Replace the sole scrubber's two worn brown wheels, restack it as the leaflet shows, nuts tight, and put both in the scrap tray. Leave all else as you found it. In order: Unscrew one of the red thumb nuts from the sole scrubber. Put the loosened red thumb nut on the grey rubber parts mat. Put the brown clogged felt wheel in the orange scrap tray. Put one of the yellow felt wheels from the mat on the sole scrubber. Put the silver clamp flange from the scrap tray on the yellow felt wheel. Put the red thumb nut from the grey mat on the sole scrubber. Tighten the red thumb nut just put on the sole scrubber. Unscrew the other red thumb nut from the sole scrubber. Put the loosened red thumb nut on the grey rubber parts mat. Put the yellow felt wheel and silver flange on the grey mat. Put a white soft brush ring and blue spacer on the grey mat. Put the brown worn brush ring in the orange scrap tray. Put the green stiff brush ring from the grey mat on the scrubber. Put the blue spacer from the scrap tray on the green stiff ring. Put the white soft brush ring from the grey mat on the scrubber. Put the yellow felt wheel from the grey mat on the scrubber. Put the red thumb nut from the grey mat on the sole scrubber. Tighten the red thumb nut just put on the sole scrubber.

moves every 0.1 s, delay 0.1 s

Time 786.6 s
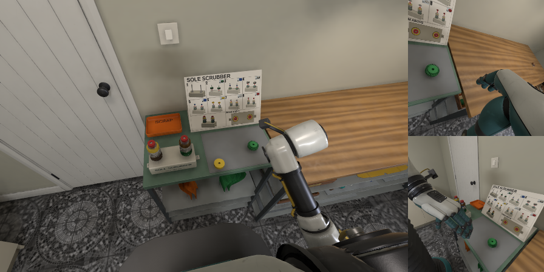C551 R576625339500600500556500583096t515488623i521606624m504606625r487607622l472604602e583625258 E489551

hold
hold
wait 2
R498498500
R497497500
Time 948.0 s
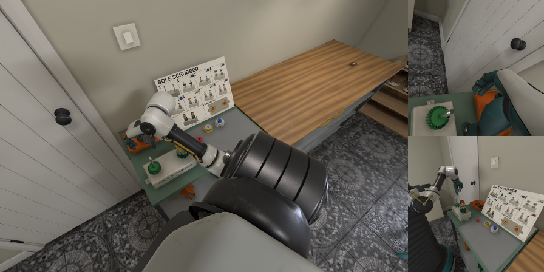C552 R446634348500600499400500509057t515511624i523584626m506583625r490540566l479539559e530624312 E443552

R474522547501515500500t500504500i500495500m500496500
R474522548502515500500i500499500m500499500
R475521546502515500500t500507499i500497499m500497499r500500498l500500498
R475523545501516500500t500501500i500498500m500499500r500500499l500500499
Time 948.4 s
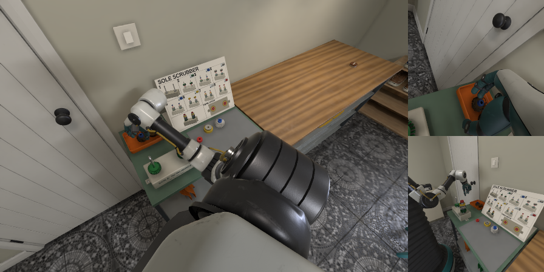C552 R436643367501600499404501529047t515516624i523578626m506578625r490540566l479539560e516622314 E443552

R475526543501516500500t500505500i500496500m500496500r500500499l500500499
R476531540502515500500t500497501i500500501m500500501r500500501l500500501
R479536535502515500500t500497500i500501500
R484537526502514501500m500502500
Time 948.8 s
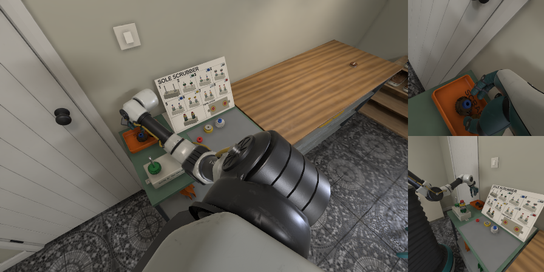C552 R426654384501600498413502549041t515520624i523575626m506576625r490540565l478539559e501617317 E443552

R490535515502512501500
R496526506502508500500
R499514501
R500503499
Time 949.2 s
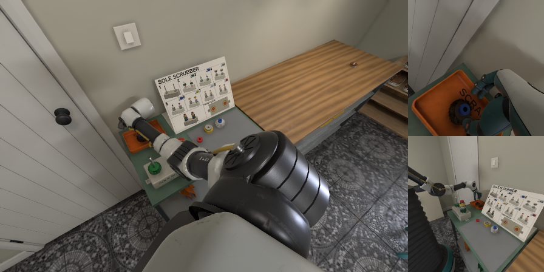C552 R422668392500600499422501562046t515516624i523577625m506577625r490540566l478539559e492612317 E443552

hold
hold
hold
hold
R501498498
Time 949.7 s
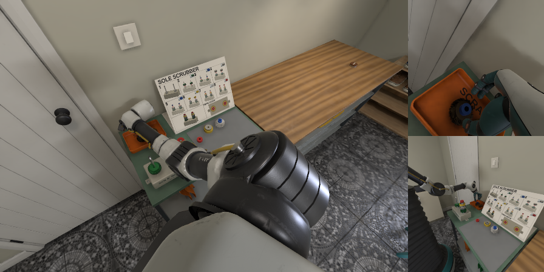C552 R421669392500600500422501563046t515516624i523577625m506577625r490540566l478539559e492612317 E443552

hold
hold
hold
R501508499t500502500i500499500m500499500
R501517500t500507500i500497500m500497500r500500499l501500499
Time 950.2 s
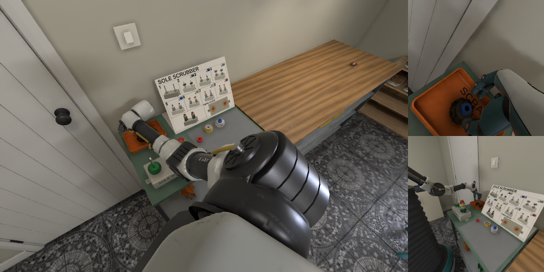C552 R422669392501600500422501563046t515516624i523577625m506577625r490540566l478539559e492613317 E443552

R501518499t500511500i500490500m500490500r500500501l501500500
R500509499t500503500i500498500m500499500r500501500
R500504498t500506499i500496499m500496499r500500498l500500498
R501502498t500508500i500495500m500491500r500499500l500500501
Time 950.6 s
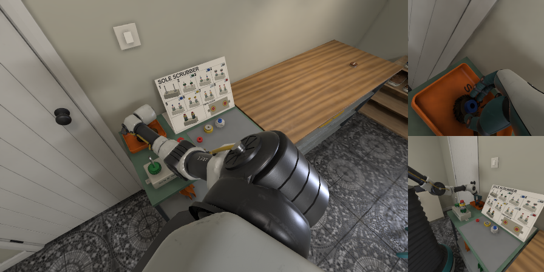C552 R422675392501600500422501563031t515524624i524570625m506571625r490540566l479539559e491612317 E443552

Rt500509500i500489500m500489500r500500501l500500501
Rt500499500i500500501m500501500r500500501l500500501
R500498499t500505499i500498499m500499499r500501499l500500499
Rt501508498i499498499m500498499r500500497l501500497
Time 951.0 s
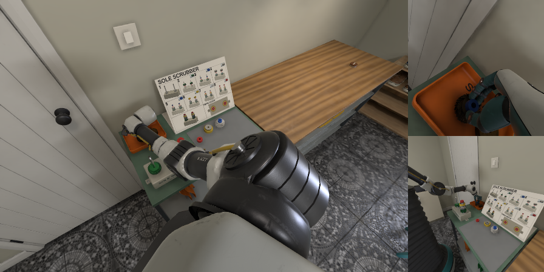C552 R422676392500600500422501563019t515530624i524565626m506564625r490540566l479539560e490612317 E443552

Ri500495499m500495499r500500497
R501490497500499500500r500500497l501500497
R502477495500497500500r500500497
R507465489500494500500t500506499i499495499r500500497l500500498
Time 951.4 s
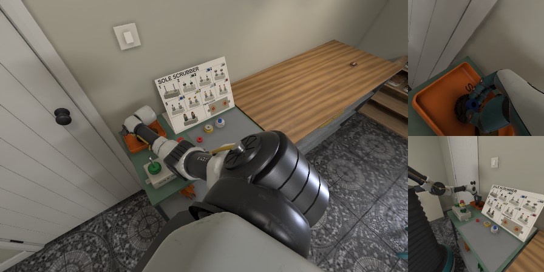C552 R422675392501600500422501562017t515532624i524565625m506564625r490540563l479539556e491612317 E443552

R513460479500491500500r500500497l500500498
R518460469500488500500t501507498r500500497l500501498
R520460464499486500500
R521459462499485500500t501508498i499495499m500497500r500501498l500501498
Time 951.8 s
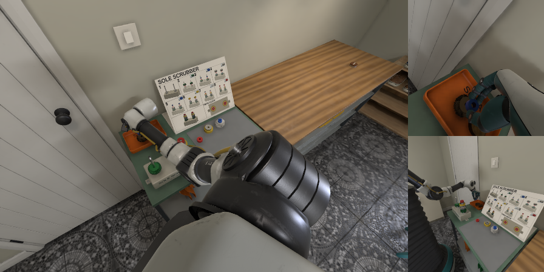C552 R426661385500600501415500553017t515532624i524564625m506563624r490540559l479540554e501618314 E443552

R521459462499485500500
R522460461499485500500
R522462460499485500500r499501499l500501499
R522465458499485499500
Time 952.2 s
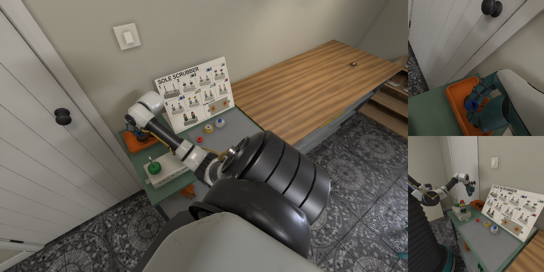C552 R434646371500600501406500535016t515532624i524564626m506563625r491541557l479541552e514622313 E443552

R523469456499485499500
R525476453499484499500m500497498r500502499
R526487450499485500500
R525498453499486500500
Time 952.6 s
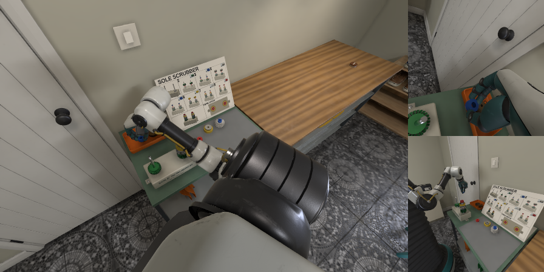C552 R444634354500600501401500515016t515532624i524564626m506563625r490542556l478541551e526623314 E443552

R520509464498488500500
R512512477498491499500
R505509489499496499500
hold
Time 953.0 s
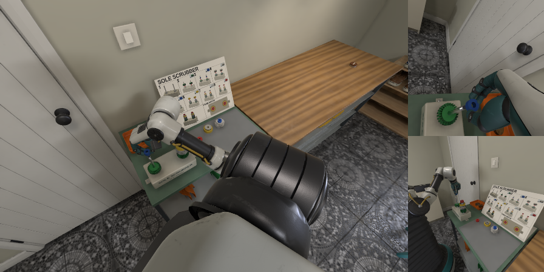C552 R452636340500600500400500499016t515532624i524564626m506563625r490543556l478541551e539624310 E443552

hold
R499499499
hold
R499500500
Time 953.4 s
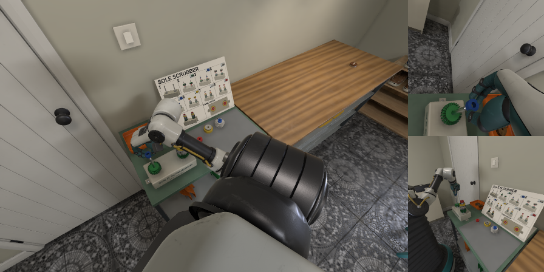C552 R453637339501600500400500498016t515532624i524564626m506563625r490543556l478541551e539624309 E443552

R499502500
R498504501
R498503500
R498502500
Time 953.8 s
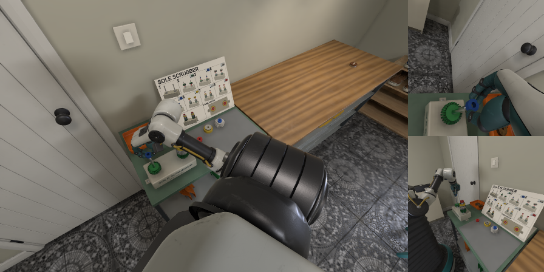C552 R452638339501600500400501498016t515532624i524564626m506563625r490543556l478541551e539624309 E443552

R499501499
R499503499
R499504499
R499503499
